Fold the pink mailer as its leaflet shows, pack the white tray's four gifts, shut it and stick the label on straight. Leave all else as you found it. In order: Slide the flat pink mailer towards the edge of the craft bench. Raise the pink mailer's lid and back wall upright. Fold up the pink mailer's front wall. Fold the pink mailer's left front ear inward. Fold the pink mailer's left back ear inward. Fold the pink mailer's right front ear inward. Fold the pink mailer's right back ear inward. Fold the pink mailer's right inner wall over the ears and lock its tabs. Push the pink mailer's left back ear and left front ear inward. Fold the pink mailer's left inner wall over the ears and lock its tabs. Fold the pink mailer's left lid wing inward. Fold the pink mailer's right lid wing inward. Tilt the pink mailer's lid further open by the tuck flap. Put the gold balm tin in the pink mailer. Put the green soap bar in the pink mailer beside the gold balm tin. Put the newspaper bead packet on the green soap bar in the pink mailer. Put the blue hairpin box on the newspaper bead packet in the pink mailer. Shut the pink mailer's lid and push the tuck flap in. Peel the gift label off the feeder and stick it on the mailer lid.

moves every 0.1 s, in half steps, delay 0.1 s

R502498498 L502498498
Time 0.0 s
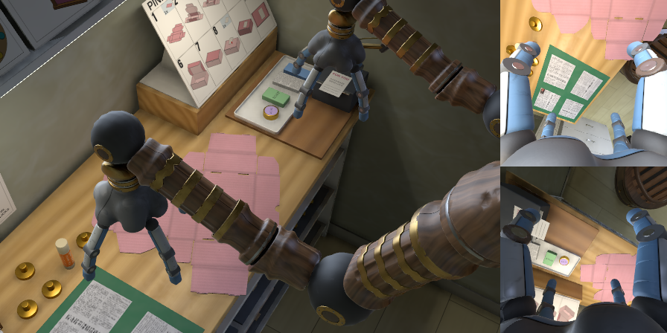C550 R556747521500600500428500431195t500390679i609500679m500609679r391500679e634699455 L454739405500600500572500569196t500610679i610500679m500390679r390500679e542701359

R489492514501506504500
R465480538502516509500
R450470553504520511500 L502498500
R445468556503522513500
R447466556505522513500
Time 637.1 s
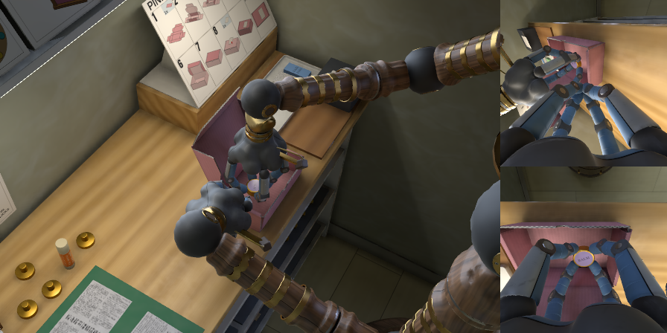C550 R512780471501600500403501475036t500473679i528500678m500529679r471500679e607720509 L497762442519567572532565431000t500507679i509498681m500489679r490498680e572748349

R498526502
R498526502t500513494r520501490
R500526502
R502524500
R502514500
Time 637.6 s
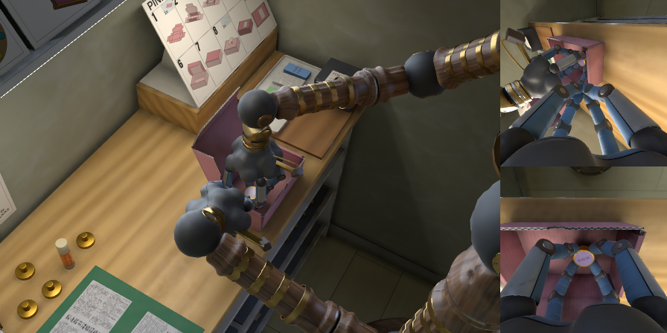C550 R511788471501600499403501474036t500473679i528500678m500529679r471500679e607721507 L497762442519567572532565431000t500507679i509498681m500489679r490498680e572748349

R502504500
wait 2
Rt500507497i491500496m499490496r510500496
Rt500499500i499500500m500499500r501500500
Ri501500500m500501500r499500500
Rt500499500i501500500m500502500r499500500
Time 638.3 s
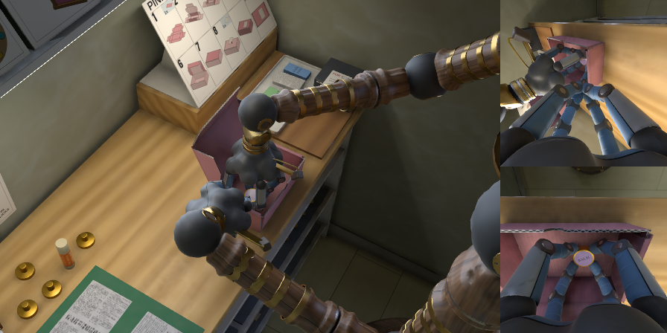C550 R511790471500600500403500474039t500471680i529500679m501530680r470500680e608722507 L497762442519567572532565431000t500507679i509498680m500489679r490498680e572748349

Rt500499499i502500499m500502499r498500499
Rt500498500i502500500m500503500r497500500
Rt500492500i507500500m500507500r493500500
Rt500493500i506500500m499507500r493500500
Rt500494500i504500500m499507500r493500500
Ri501500500r497500500
R502490498t500500499m500501500r499500500
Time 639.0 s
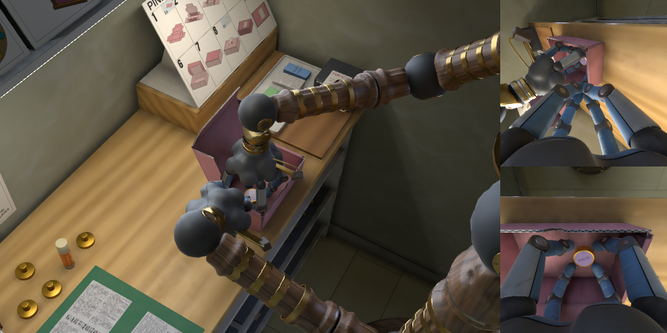C550 R511790471500600500403500474055t500463679i536500679m500538679r462500679e608722507 L497762442519567572532565431000t500507679i509498680m500489679r490498680e572748349

R504474499t500501500m500499500r502500500
R506460499t500503499i497500499m500496499r503500499e495488515
R506456499t500506498i491500497m500491497r509500497
R504466499t500501500i499500500m500499500r501500500
R502484498t500498501i503500501m500501501
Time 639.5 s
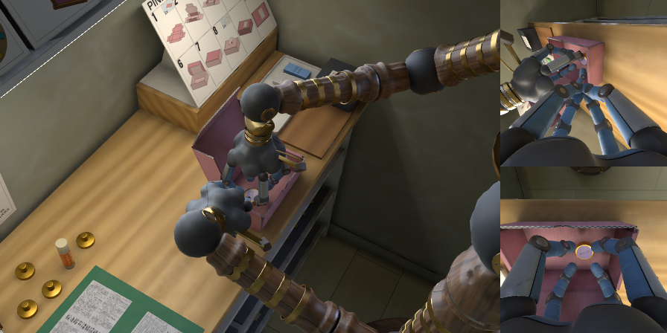C550 R512782471500600500403500475046t500467677i531500677m500533677r467500677e607720509 L497762442519567572532565431000t500507679i509498680m500489679r490498680e572748349

hold
hold
hold
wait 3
R518468504
R530440511
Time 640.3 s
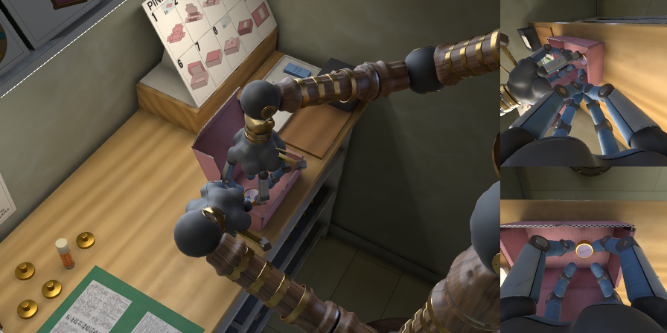C550 R512780471501600500403500474052t500464679i535500679m500536679r465500678e607720510 L497762442519567572532565431000t500507679i509498680m500489679r490498680e572748349

R534444522e522484531
R538462533e524468550
R545474546e535462558
R551480558e546458563
R554486563e554468552
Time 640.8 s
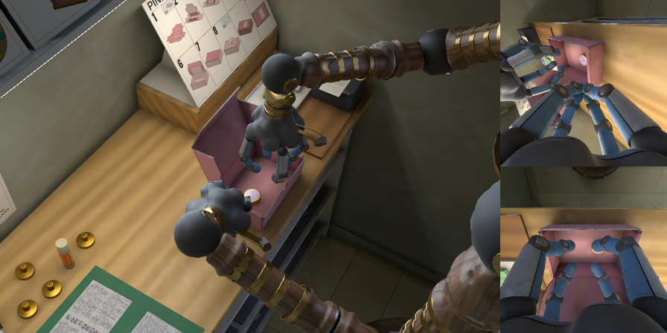C550 R523769480500600500403500474052t500464679i536500679m500536679r465500678e615715520 L497762442519567572532565431000t500507679i509498680m500489679r490498680e572748349

R554490565e560482535
R549496566e558490525
R545500567e557490522
R539502568
R533500568t500497500i503500500m500503500r496500500
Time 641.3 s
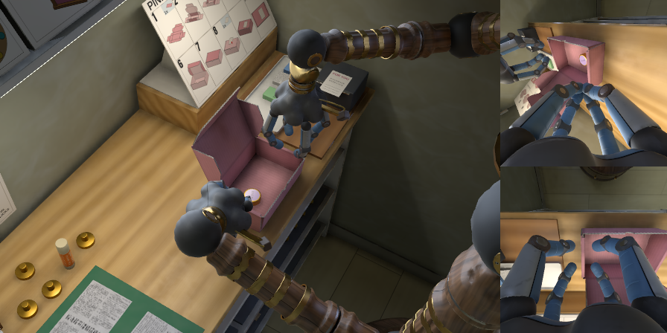C550 R536767499500600499403500474052t500464679i536500679m500536679r465500678e632710530 L497762442519567572532565431000t500507679i509498680m500489679r490498680e572748349

R519500563t500491500i509500500m500509500r491500500
R504502556t500488500i512500500m500512500r488500500
R486502554
R473502560
R462504564
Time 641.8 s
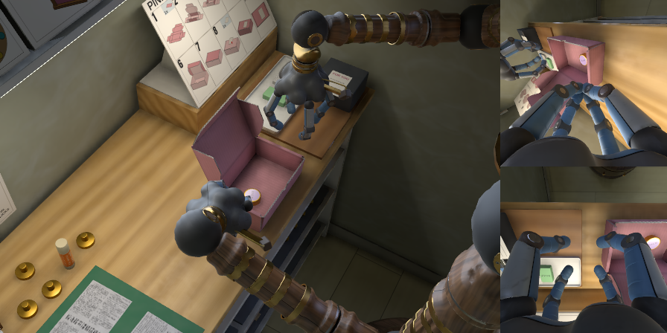C550 R537768516500600499403500474075t500452679i547500679m500547679r453500679e639706533 L497762442519567572532565431000t500507679i509498681m500489679r490498680e572748349

R457506567e464474517
R459506567e464472515
R466504566e469478510
R477508561e478484508
R489512561e486488507
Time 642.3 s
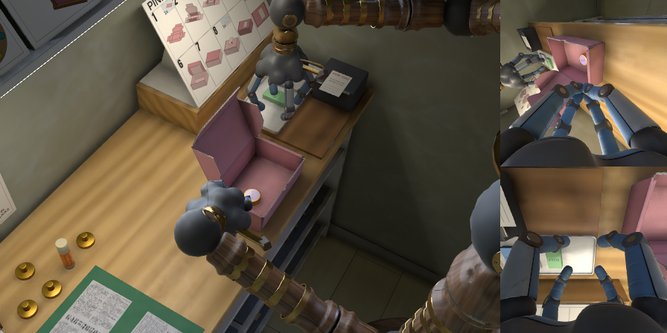C550 R527771535501600499403501474077t500452679i548500679m500548679r452500679e630700537 L497762442519567572532565431000t500507679i509498681m500489679r490498680e572748349

R499518563e495490505
R504524566e497492503
R510530568e500496502
R513532562e500498500
R511520537
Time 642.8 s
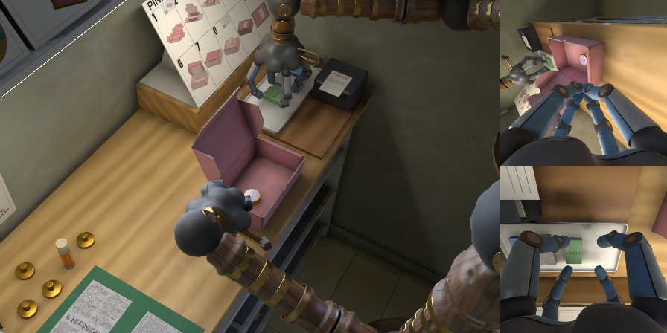C550 R527778554501600499403501474077t500452679i548500679m500548679r452500679e629697539 L497762442519567572532565431000t500507679i509498681m500489679r490498680e572748349

hold
R501498496
hold
hold
hold
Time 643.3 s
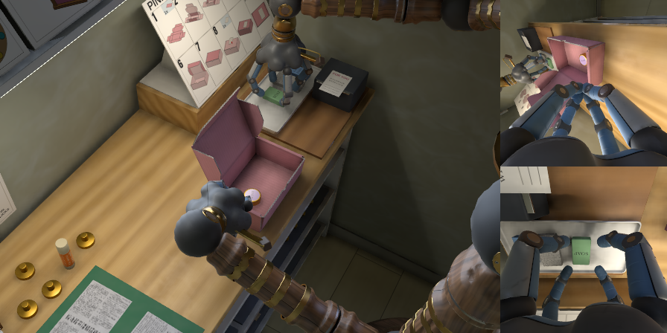C550 R528780557500600499403500474077t500452679i548500679m500548679r452500679e629697538 L497762442519567572532565431000t500507679i509498681m500489679r490498680e573748349

hold
R499496496
hold
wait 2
R500508502
R499518506
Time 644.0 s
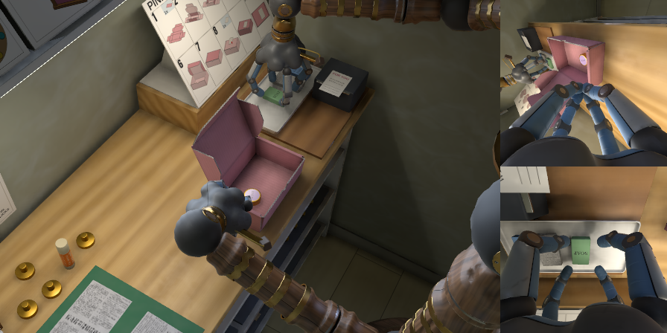C550 R528780557500600500403500474077t500452679i548500679m500548679r452500679e629697538 L497762442519567572532565431000t500507679i509498680m500489679r490498680e573748349

R499520504
R500520500
R500520498
R499520496
R499512496
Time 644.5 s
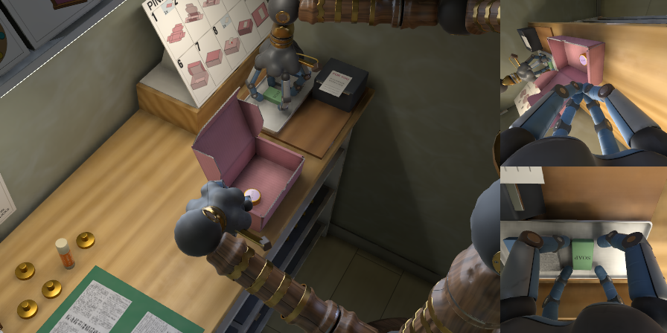C550 R527786558501600499403500474077t500452679i548500679m500548679r452500679e627699537 L497762442519567572532565431000t500507679i509498681m500489679r490498680e573748349

R501502496
hold
hold
Rt500503500i498500500m500498500r502500500
Rt500508500i492500500m500492500r507500500
Rt500512500i489500500m500489500r511500500
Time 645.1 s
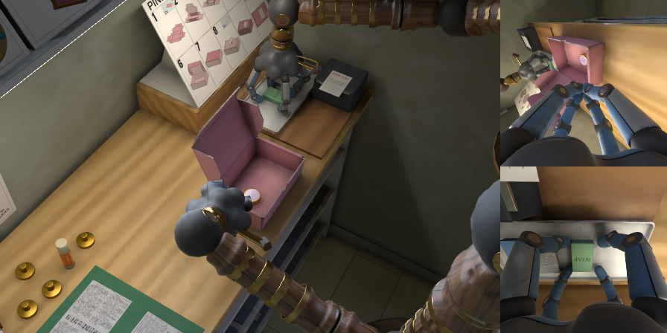C550 R527787558500600500403500474074t500453679i547500679m500547678r453500678e627700536 L497762442519567572532565431000t500507679i509498680m500489679r490498680e572748349

Rt500510500i489500500m500489500r511500500
Rt500501499i497500499m500498499r502500499
Rt500505497i491499496m500491496r507501496
Rt500510495i484499493m500485493r514501494
R500494498i484499493r515501494
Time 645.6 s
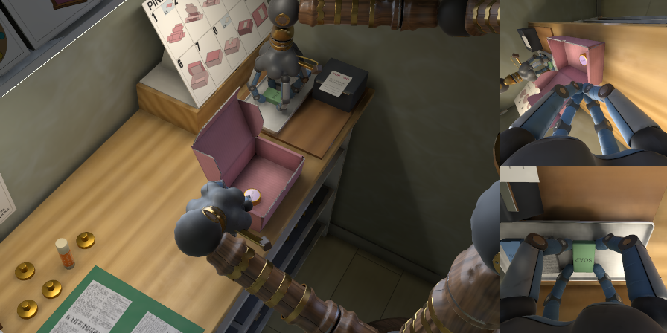C550 R527787558500600499403500474060t500460678i540501678m501540678r460499678e627700536 L497762442519567572532565431000t500507679i509498681m500489679r490498680e572748349

R500468498i487497495m498488495r512502495
R499442496t500508496i490494496m495490496r509505496e503478515
R500444482i492493497e503480515
R499458465i492492496m494490496
R497464446
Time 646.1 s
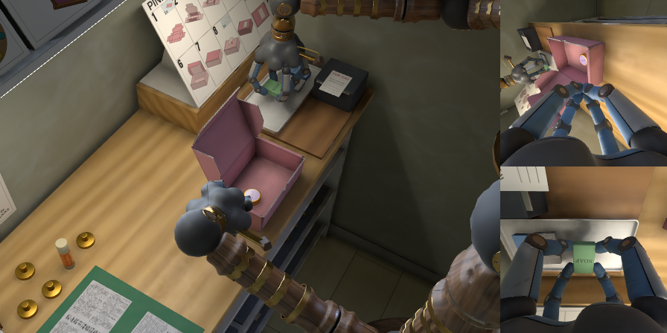C550 R527778555500600500403500474055t500462677i536504676m503537677r464497676e629697539 L497762442519567572532565431000t500507679i509498681m500489679r490498680e572748349

R496468432500500500500i492491497m493490496r508506497
R500476422
R504480421t500509497i492490497r508507497
R512484425e504510493
R521488431i492489496m492490496r508508497e509510494
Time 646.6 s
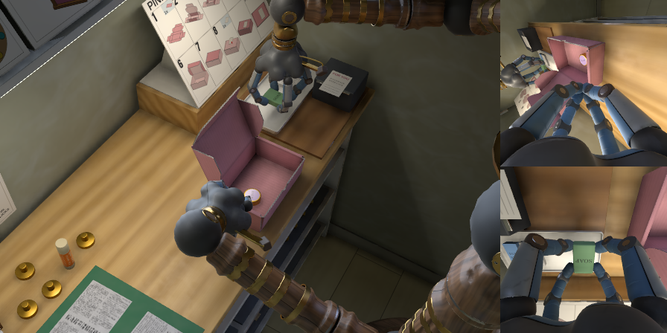C550 R527771536500600500403500474055t500462677i536503676m503536677r464498676e631700537 L497762442519567572532565431000t500507679i509498681m500489679r490498680e572748349

R530490435e516516491
R534492434i490489496m491490496e521518490
R539494433
R538494435
R531494439
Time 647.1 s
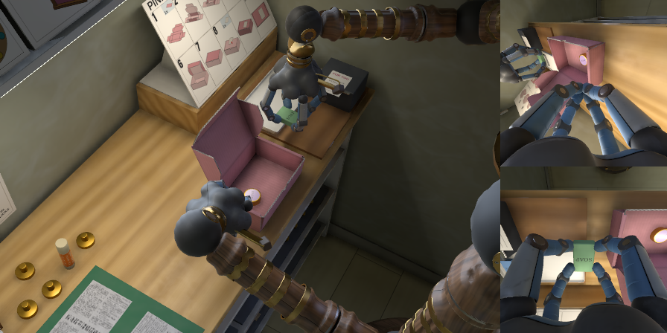C550 R536769518499600500403500474054t500462677i537502677m502536677r464498676e637704535 L497762442519567572532565431000t500507679i509498680m500489679r490498680e572748349

R520494443i489489495m490490496r508509496
R506494442
R490494441
R477496434r508510497
R469498432e446506486
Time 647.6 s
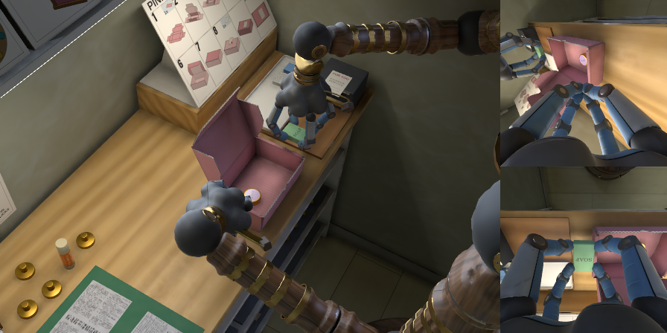C550 R538767502500600500403500475055t500462677i537502677m502537677r463498676e637709531 L497762442519567572532565431000t500507679i509498680m500489679r490498680e572748349

R462500437e441502488
R459500442
R459502444m489490496r509511497
R460508447
R458520456
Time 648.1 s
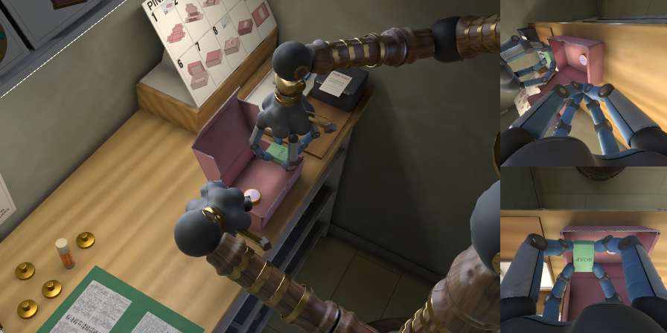C550 R527768486501600500403501475055t500462677i537502677m502537677r463498677e622711526 L497762442519567572532565431000t500507679i509498680m500489679r490498680e572748349

R457534470
R464548488
R477552501
R491534504
hold
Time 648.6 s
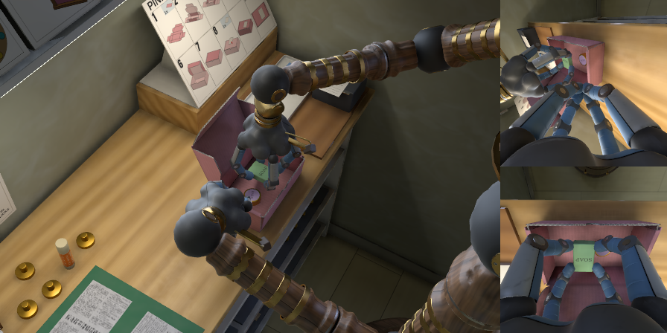C550 R517780481501600500403501474055t500462677i537502677m502537677r463498677e612713520 L497762442519567572532565431000t500507679i509498681m500489679r490498680e572748349

hold
hold
hold
hold
R501512504e497496503
R502524509
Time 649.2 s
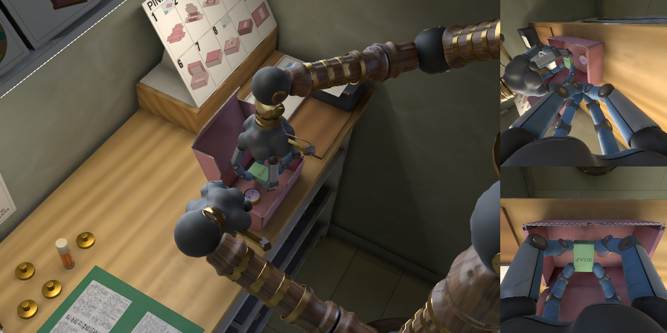C550 R517780482500600500403500474055t500462677i537502677m502537677r463498677e613714520 L497762442519567572532565431000t500507679i509498680m500489679r490498680e572748349

R503528507
R502528502
R500528500
R500524500
R500514500
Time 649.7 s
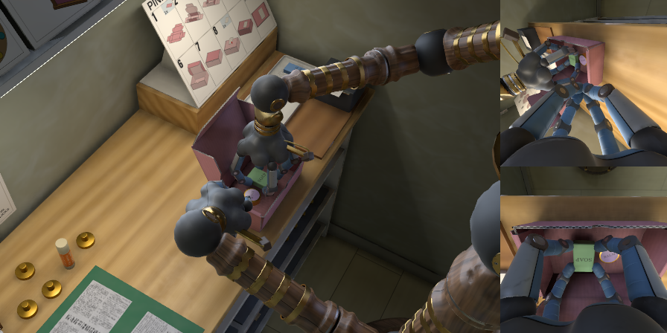C550 R517788483500600500403500474055t500462677i537502677m502537677r463498677e614715519 L497762442519567572532565431000t500507679i509498680m500489679r490498680e572748349

hold
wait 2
Rt500504498i494496498m496495498r505504498
Rt500501500i499500500m500499500r501500500
Rt500499500i501500500m500501500r499500500
Rt500498500i502500500m499502500r498501500
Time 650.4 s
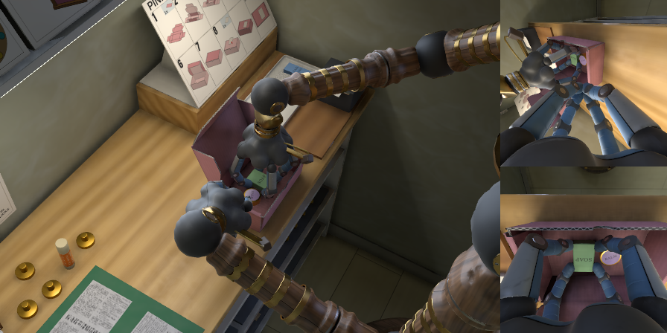C550 R517790483500600500403500474055t500461678i538502677m503537676r464497677e614715519 L497762442519567572532565431000t500507679i509498680m500489679r490498680e572748349

Rt500498500i502499500m498503500r497501500
Rt500497500i503499500m498503500r497501500
Rr497501500
hold
R502488498
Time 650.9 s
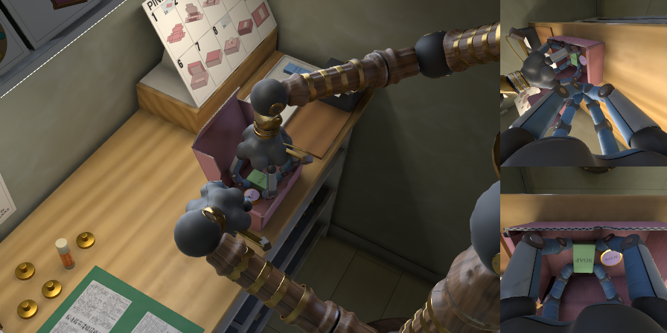C550 R517790483500600500403500474063t500458678i541502677m502541677r459497677e614715518 L497762442519567572532565431000t500507679i509498681m500489679r490498680e572748349

R503470497
R503456497
R503452497m500501501r499501501
R500464498t500498500i502499501m499503501r497501501
R500484498t500498501i503499502m499504502r497502502e491488506
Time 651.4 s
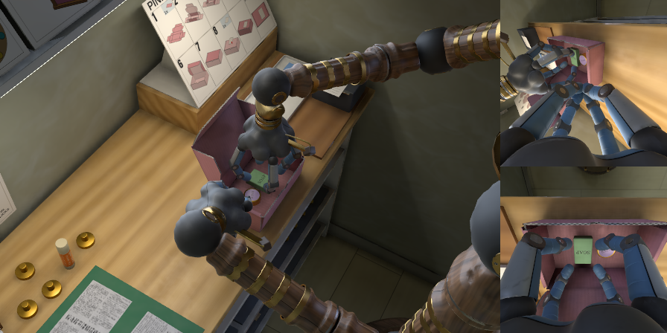C550 R517781483500600500403500474064t500457678i542501677m502541677r458498677e614714520 L497762442519567572532565431000t500507679i509498680m500489679r490498680e572748349

Rt500498501i503499501r497501501
Ri502499501m499502501r498501501
Rt500499500
Ri501500500
R503494497i501500500m500501500
R512470492
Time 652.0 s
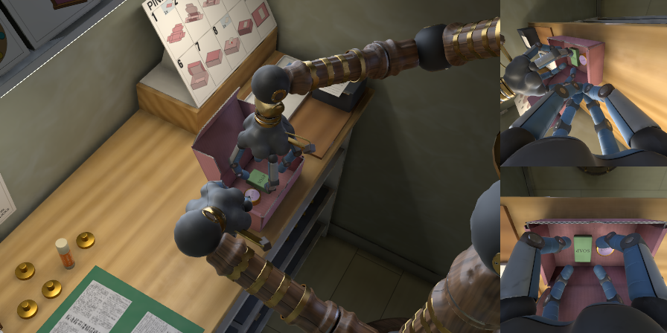C550 R517780483500600500403500474071t500454679i545500679m500545679r455500679e613712521 L497762442519567572532565431000t500507679i509498681m500489679r490498680e572748349

R522444490
R539440500
R552452513
R554472534
R549488549e550490525
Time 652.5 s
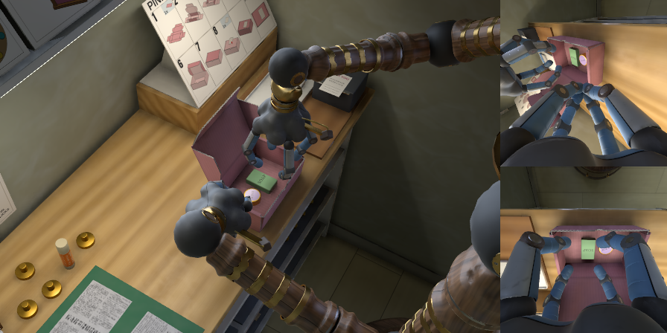C550 R526768484499600500403499474071t500454679i546500679m500546679r455500679e619712524 L497762442519567572532565431000t500507679i509498680m500489679r490498680e572748349

R545494559e550486527
R544496562
R543498566
R538498569
R527500567
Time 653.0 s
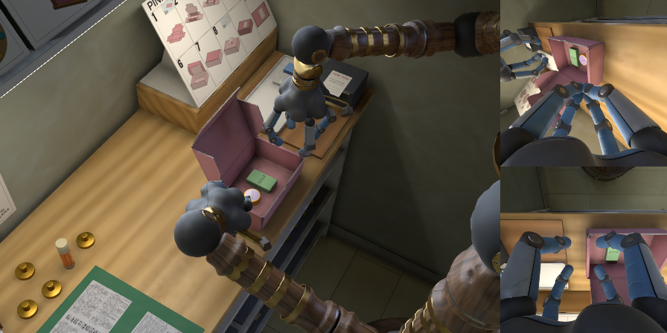C550 R538767501500600500403499474071t500454679i546500679m500546679r455500679e635710530 L497762442519567572532565431000t500507679i509498681m500489679r490498680e572748349

R511502562
R492502558
R473500558t500497500i503500500m500503500r496500500e480476518
R460498561t500492500i508500500m500508500r492500500e465472519
R456498564r492500500e460474514
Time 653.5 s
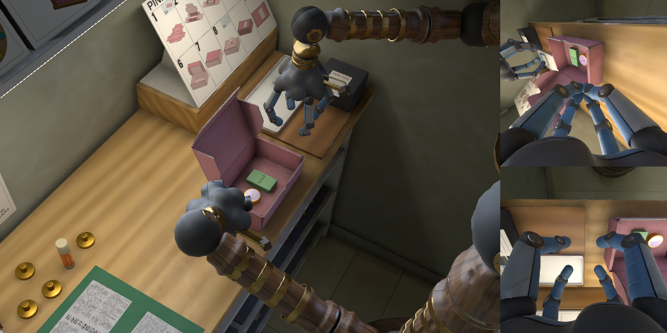C550 R537767519500600499403500474075t500453679i547500679m500547679r453500679e639705534 L497762442519567572532565431000t500507679i509498681m500489679r490498680e572748349

R456498562e461476512
R460498561e463476511
R471498561
R483496562502498502500
R498498565
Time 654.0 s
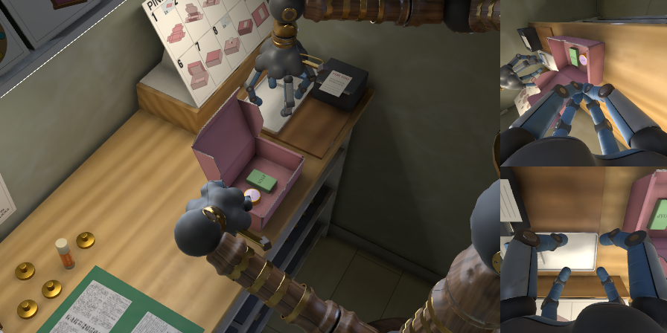C550 R526768537501600499403501474087t500446679i553500679m500553679r446500679e630698538 L497762442519567572532565431000t500507679i509498681m500489679r490498680e572748349

R511498574502498500500
R519500582502498500500
R525502583502496502500e513480515
R530504580e515480515
R502498500500500500500
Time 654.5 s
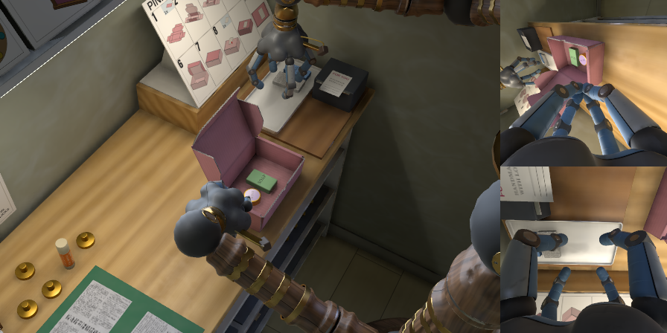C550 R528768552501600499404500472087t500446679i553500679m500553679r446500679e631695540 L497762442519567572533565431000t500507679i509498680m500489679r490498680e573748349

R502500502500500500500
hold
hold
hold
Re491510492
Re490532478
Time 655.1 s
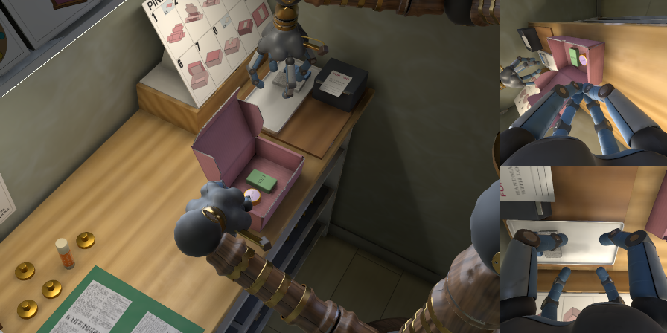C550 R528768553501600499404500472087t500446679i553500679m500553679r446500679e631695540 L497762442519567572532565431000t500507679i509498681m500489679r490498680e573748349

Re487548467
Re484550462
Re482546459
Re480542459
R501498496e480540459
